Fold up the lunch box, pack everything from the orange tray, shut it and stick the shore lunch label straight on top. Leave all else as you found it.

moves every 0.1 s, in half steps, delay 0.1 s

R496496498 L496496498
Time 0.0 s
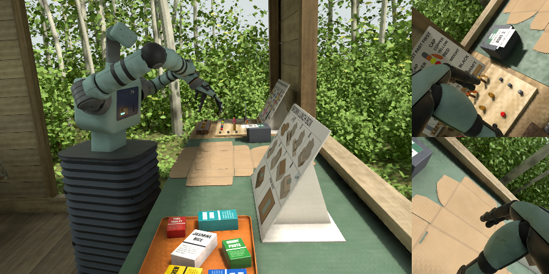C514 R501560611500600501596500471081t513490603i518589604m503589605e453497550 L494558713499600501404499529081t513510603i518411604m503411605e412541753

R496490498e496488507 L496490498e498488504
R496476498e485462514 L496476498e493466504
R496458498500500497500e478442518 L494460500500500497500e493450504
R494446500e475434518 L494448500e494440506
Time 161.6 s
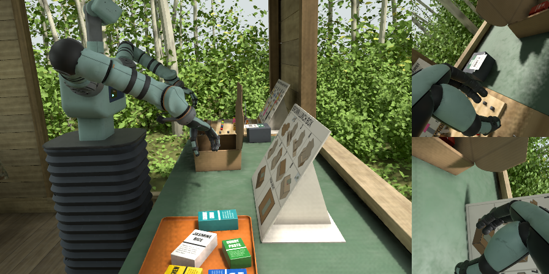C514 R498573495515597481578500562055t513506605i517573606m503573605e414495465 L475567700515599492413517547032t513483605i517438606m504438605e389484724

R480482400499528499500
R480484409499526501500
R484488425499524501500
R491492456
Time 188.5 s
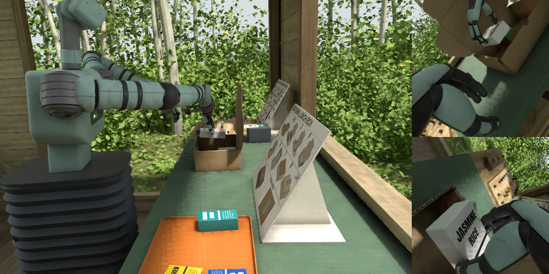C514 R504580603525597500500500600053t513507605i518572605m504572605e466529511 L454576645516599495407517532032t513483605i517438606m504438605e363496653

R499530499500500500500e496580507 L500530497e501540499
R499532499e497582506 L500530497e499544496
R500518497e496566507 L497518497e494534494
Re491536508 Le494518497
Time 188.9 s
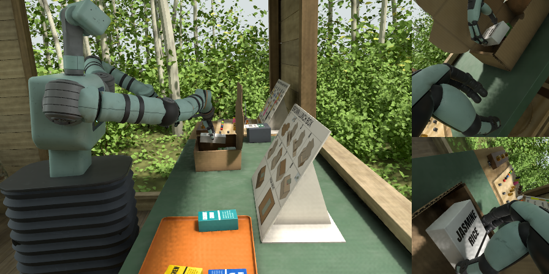C514 R504587603524597500499500600053t513507605i518572605m504572605e465544512 L454582645516599495407516532032t513483605i517438606m504438605e363503653

R494492497
hold
hold
hold
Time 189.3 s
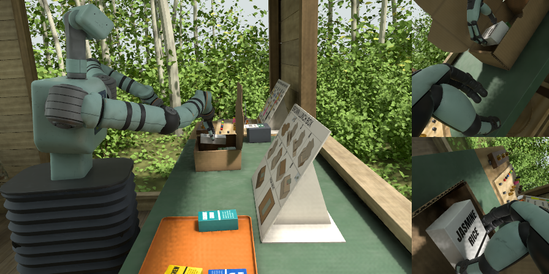C514 R504587603525597500499500600053t513507605i518572605m504572605e464548512 L454583645516599495407517532032t513483605i517438606m504438605e361505652

R500526497e496500504
R500552500e493502507 L500496497
R499558499500498500500e493502510
R497554497e493502510
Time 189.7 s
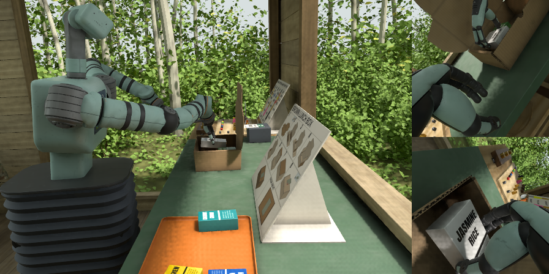C514 R505594604524597500500500600053t513507605i518572605m504572605e464549513 L454583645516599495407517532032t513483605i517438606m504438605e362505652

R499538493e494502506
R499524493501500499500e496504501
R499510493
R499506493
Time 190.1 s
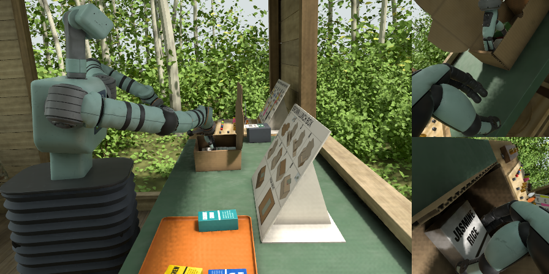C514 R505603603525597501499500600053t512507605i517572605m504572605e463550513 L454583644516599495407517532032t513483605i517438606m504438605e362505652

hold
hold
R500496497500500500500t503519498m499492499
hold
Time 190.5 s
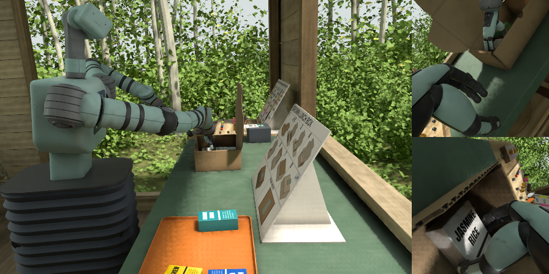C514 R505603603525597501499500600053t512507605i517572605m504573605e463549513 L454583645516599495407517532032t513483605i517438606m504438605e362505652

hold
hold
R497496497
hold
hold
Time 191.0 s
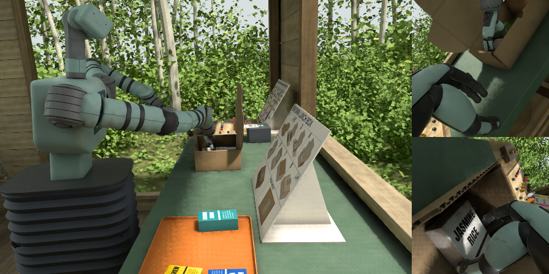C514 R505603603525597501499500600053t513507605i518572605m503573605e463549513 L454583645516599495407517532032t513483605i517438606m504438605e362505652

hold
R497496497
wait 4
R497500494t500510499i500494500m500496499
R496506493500500500500t500501500i500499500m500499500
R497508491t500499500i500501500m500501500
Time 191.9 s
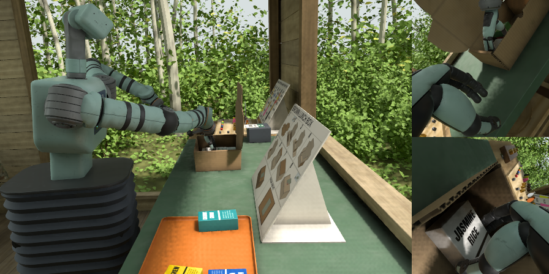C514 R505603603525597501499500600054t512507604i517573605m503573605e463550513 L454583645516599495407517532032t513483605i517438606m504438605e362505652

R497506491t501498500i500501500m500501500
Rt501498500i500501500m500502500
Rt501497500i500502500m500502500
Rt500494500i500506500m500506500
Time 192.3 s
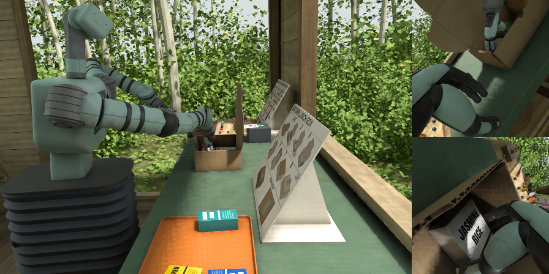C514 R505604603525597500499500600058t513505605i517575605m503576605e463551512 L454583645516599495407517532032t513483605i517438606m504438605e362505652

Ri500506500
Ri500503500m501503500
hold
Ri500499500e501490507
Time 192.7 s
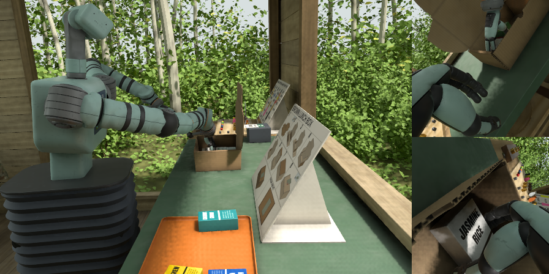C514 R505604602525597500499500600069t513500605i517581605m503580605e463551512 L454583645516599495407517532032t513483605i517438606m504438605e362505652

hold
R499496496500500500500
hold
R497494497
R497490497
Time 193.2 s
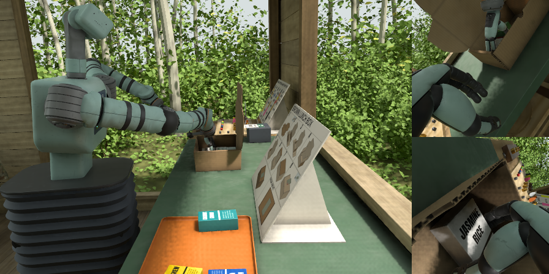C514 R505604602525597500499500600069t513499605i517580605m504580605e464549512 L454583645516599495407517532032t513483605i517438606m504438605e362505652

R497472497
R496442496
R496418496
R497406497
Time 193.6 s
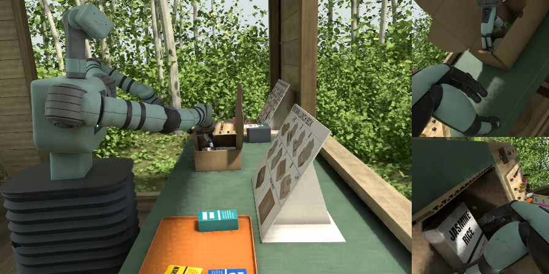C514 R504598602525597500499500600069t513499605i517580605m504580605e466547511 L454583645516599495407517532032t513483605i517438606m504438605e362505652

R497422491
R499458479
R501484463
R500494442
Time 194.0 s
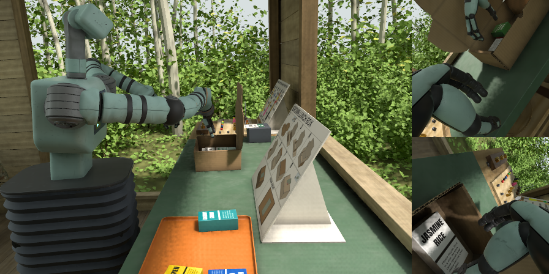C514 R504583600525597500499500600069t513499605i517580605m504580605e470540507 L454583645516599495407517532032t513483605i517438606m504438605e362505652

R498494425
R497496409
R497496401
R497496398
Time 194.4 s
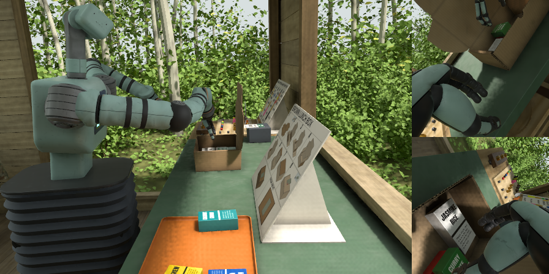C514 R505582585526597501499500600069t513499605i517580605m504580605e477543490 L454583644516599495407517532032t513483605i517438606m504438605e362505652

R499496397
R499496394
R499496394
R500496398
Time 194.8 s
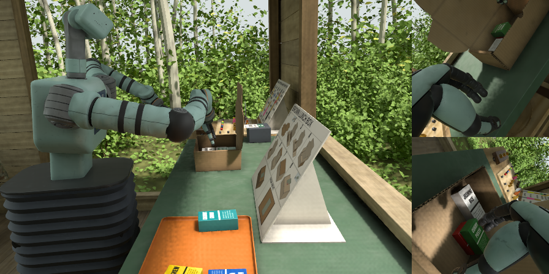C514 R504582563526597501499499600069t513499605i517580605m504580605e479544467 L454583645516599495407517532032t513483605i517438606m504438605e362505652

R501498400
R504498400499498501500
R504498400
R501500400
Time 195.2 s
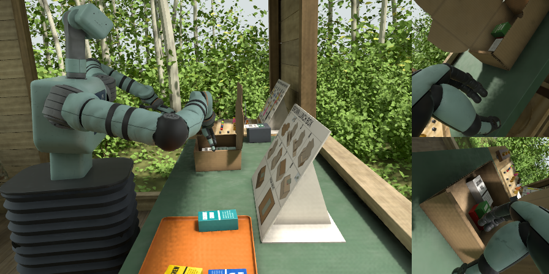C514 R505581541526597501498500600069t513499605i517580605m504580605e475544446 L454583644516599495407517532032t513483605i517438606m504438605e362505652

R501500397
R501498394
R501498394
R501496394
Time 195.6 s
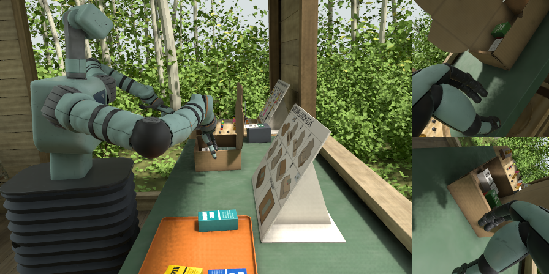C514 R505581519526597501498500600069t513499605i517580605m504580605e466542427 L454583644516599495407517532032t513483605i517438606m504438605e362505652

R501494394
R501496397
R501498397
R503498395
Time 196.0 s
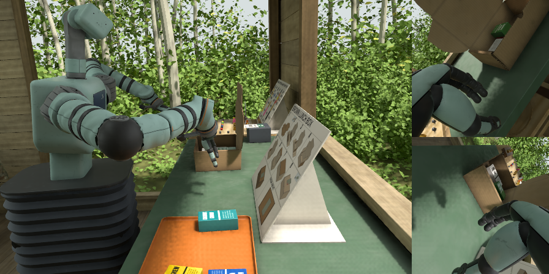C514 R506581496525597501498500600069t513499605i517580605m504580605e453538412 L454583644516599495407517532032t513483605i517438606m504438605e362505652

R503496395
R501496394
R501496394
R501496394
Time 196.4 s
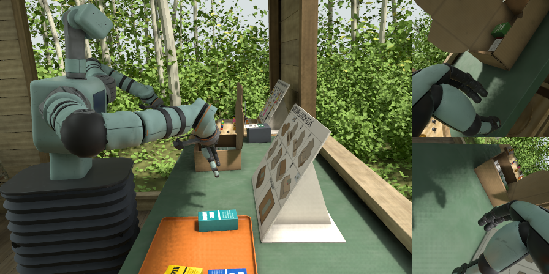C514 R506580473525597501498500600069t513499605i517580605m504580605e440532402 L454583644516599495407517532032t513483605i517438606m504438605e362505652

R503496395499498501500
R500498398
R497498404
R497498415
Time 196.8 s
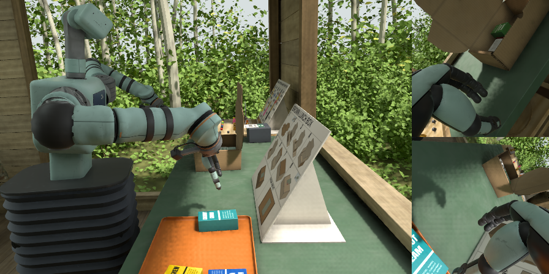C514 R506580451525597501496500600069t513499605i517580605m504580605e430526398 L454583644516599495407517532032t513483605i517438606m504438605e362505652

R499498438
R499500470
R499498493
hold
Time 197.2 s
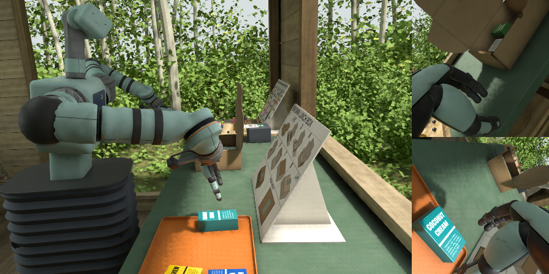C514 R506580437525597501497500600069t513499605i517580605m504580605e427524397 L454583644516599495407517532032t513483605i517438606m504438605e362505652

hold
hold
hold
R496498501
R497498503
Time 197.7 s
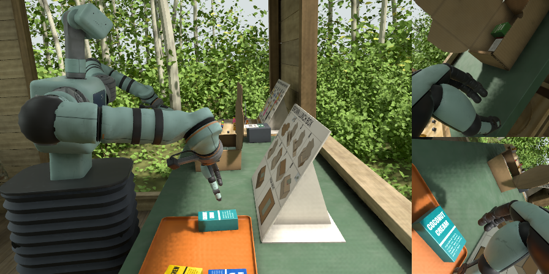C514 R506580437525597501497500600069t513499605i517580605m504580605e427524397 L454583644516599495407517532032t513483605i517438606m504438605e362505652

R499498501
hold
hold
R495534521t500501500i500499500m500499500
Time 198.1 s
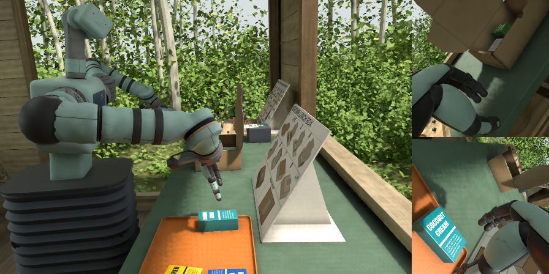C514 R506580438525597501497500600069t513499605i517580605m504580605e427524397 L454583644516599495407517532032t513483605i517438606m504438605e362505652

R492570541t500507501i500495501m500497501e514534503
R493574537t500502500i500498500
R495562524t500505500i500497500
R495550510t500511500i500493500m500496500
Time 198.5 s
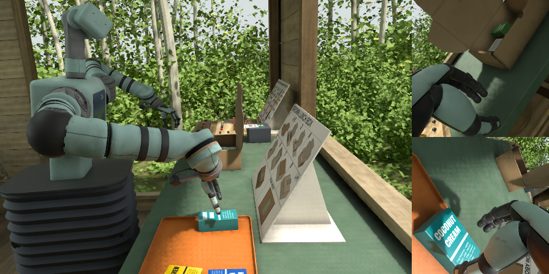C514 R505594444524597500497500600062t513503605i517577606m504578606e429530398 L454583644516599495407517532032t513483605i517438606m504438605e362505652

R497538503t500501500i500499500m500499500
R500528500t499496500i500502500
R500522500
R499512499
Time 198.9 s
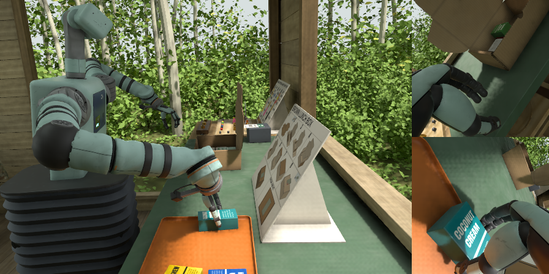C514 R505603445524597501497500600059t513505605i517576606m504576606e430536398 L454583644516599495407517532032t513483605i517438606m504438605e362505652

R497502500
R497498500
Ri501500500
Ri501498500m500497500
Rt500503500i501496500m500495500
Ri500496500
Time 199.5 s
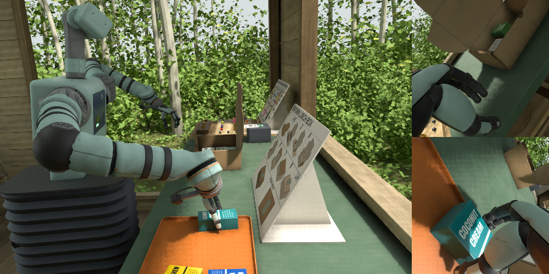C514 R505604445525597501497500600062t512502605i517576605m504576606e430538399 L454583644516599495407517532032t513483605i517438606m504438605e362505652

Ri500495500m500495500
Rt500503500i500495500m500495500
Ri500495500m500498500
Ri500495500m500501499
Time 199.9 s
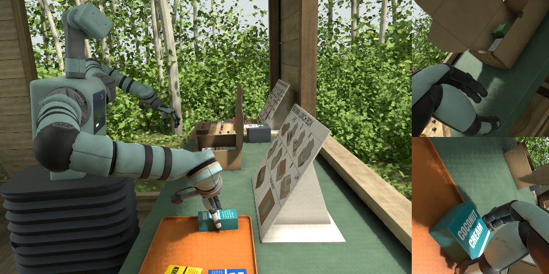C514 R505604445525597501497500600053t513506605i517573605m504570605e430538399 L454583644516599495407517532032t513483605i517438606m504438605e362505652

Rt500503499i500499500
Rt500498500m500499500
Rt500505500i500495500m500496500
Rt501512500i500490500m500494500
Rt501519498i500486499m500493499
Rt501517498m500493499
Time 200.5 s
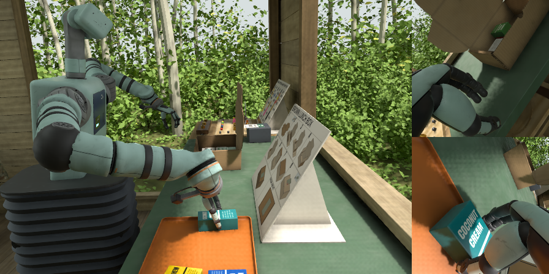C514 R505604445525597501497500600049t513509605i517571605m504570605e430538399 L454583644516599495407517532032t513483605i517438606m504438605e362505652

Rt500518497i500486498m500489498
Rt499517497
hold
Ri500487499
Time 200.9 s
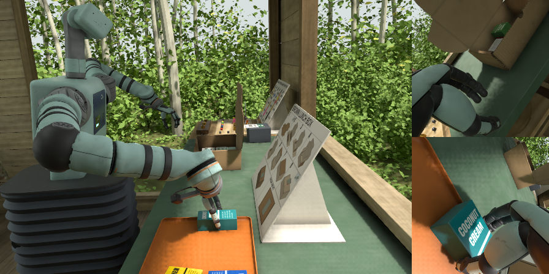C514 R505604445525597501497500600047t514509605i517569605m503568605e430538398 L454583644516599495407517532032t513483605i517438606m504438605e362505652

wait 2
R499472499
R499442499t498518497
R499414501
R497404503
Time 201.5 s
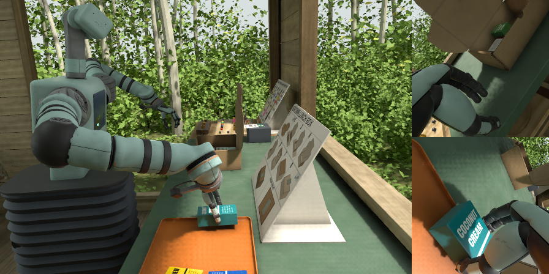C514 R505598445525597500497500600047t513509604i517568605m503568605e430534398 L454583644516599495407517532032t513483605i517438606m504438605e362505652

R497432511
R498468524
R500486544
R500490561
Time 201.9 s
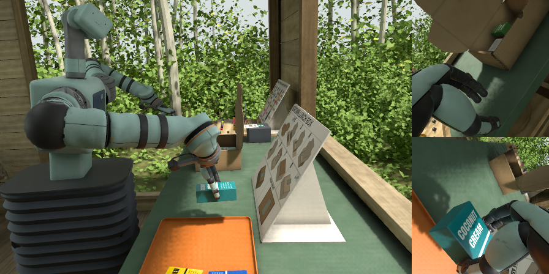C514 R505584448525597500497501600047t512508604i517568605m503568605e429527398 L454583644516599495407517532032t513483605i517438606m504438605e362505652

R496490581
R493490597e536518515
R494490605e550518524
R496488606
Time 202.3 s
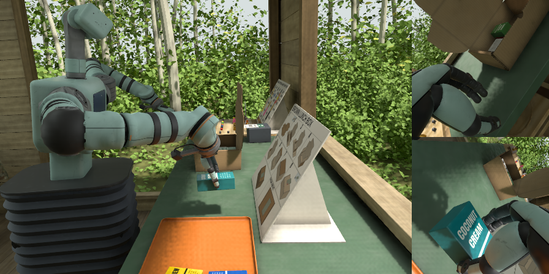C514 R505583465524597500497501600047t512508604i517568605m503568605e436530400 L454583644516599495407517532032t513483605i517438606m504438605e362505652

R497488605
R499490603
R497492605501502499500
R497492605
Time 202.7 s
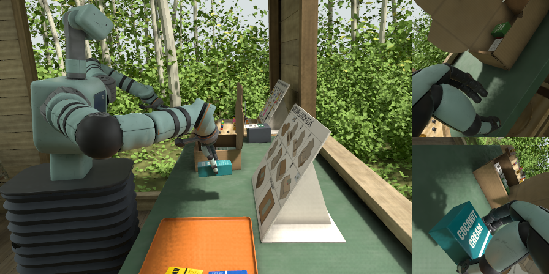C514 R505582488524597500497501600047t512508604i517568605m503568605e449536408 L454583644516599495407517532032t513483605i517438606m504438605e362505652

R496492606
R496494609t501520498i500490499m501491498
R496494609
R497492607
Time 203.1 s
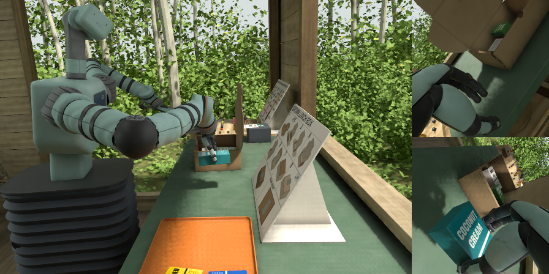C514 R505581512525597500498501600047t512508604i517568605m503568605e463540423 L454583644516599495407517532032t513483605i517438606m504438605e362505652

R496492606
R497494605
R499494603
R497494602
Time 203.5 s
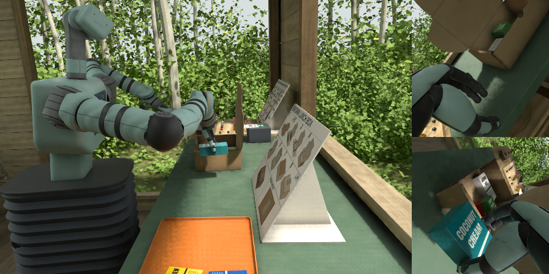C514 R505580536524597500498501600047t512508605i518568605m504568605e474542442 L454583645516599495407517532032t513483605i517438606m504438605e362505652

R497494602501502499500
R497496602t502520497
R498496590
R497494572
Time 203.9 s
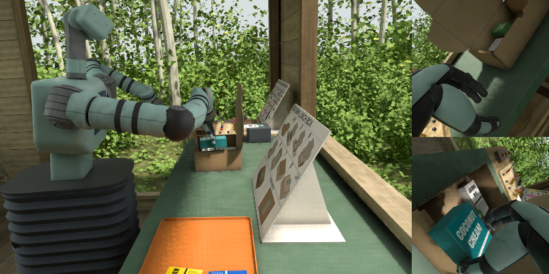C514 R505580562524597499498501600047t512508605i518568605m504568605e480541469 L454583645516599495407517532032t513483605i517438606m504438605e362505652

R496494540
hold
hold
hold
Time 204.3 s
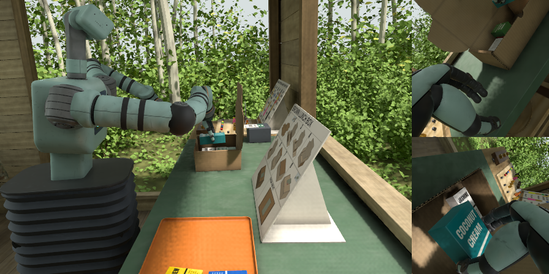C514 R505580570525597500499501600047t513509605i518568605m504568605e480541474 L454583645516599495407517532032t513483605i517438606m504438605e362505652

hold
hold
hold
R500496497
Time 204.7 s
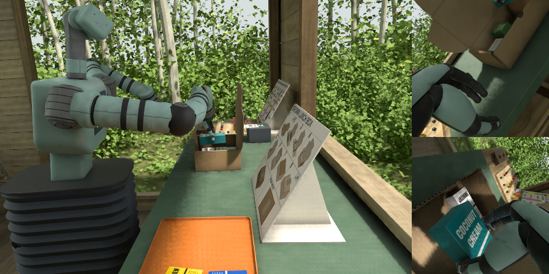C514 R505580570525597500499500600047t513509605i518568605m504568605e480541474 L454583645516599495407517532032t513483605i517438606m504438605e362505652

hold
hold
hold
R497526497
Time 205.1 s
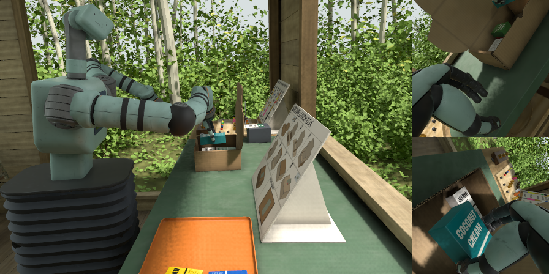C514 R505580569525597500499500600047t513509605i518568605m504568605e480541474 L454583644516599495407517532032t513483605i517438606m504438605e362505652

R494554497
R494568497
R497572497
R499558499
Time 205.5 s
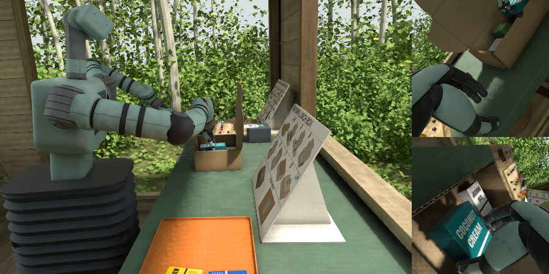C514 R505593569525597500499501600047t513509605i518568605m504568605e478548474 L454583645516599495407517532032t513483605i517438606m504438605e362505652

R497542500
R497526503
R500514506
R498504504
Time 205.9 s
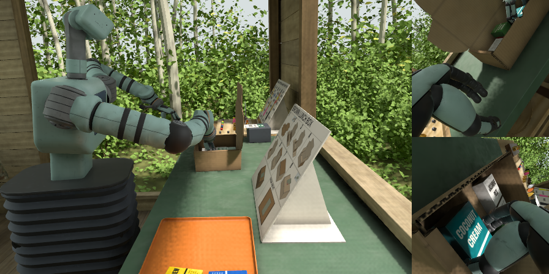C514 R505602570525597500498501600047t513509605i518568605m504568605e476554476 L454583645516599495407517532032t513483605i517438606m504438605e362505652

hold
hold
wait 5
R497498497
R499500499
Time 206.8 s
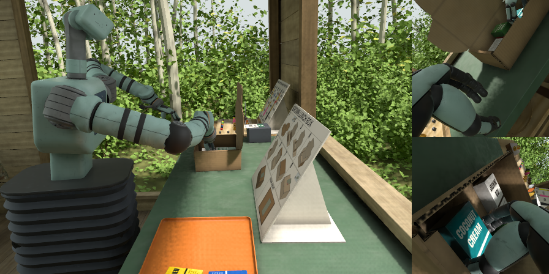C514 R505603571525597500499500600047t513509605i518568605m504568605e476555476 L454583645516599495407517532032t513483605i517438606m504438605e362505652

R499502499
R497502497
R497500497
hold
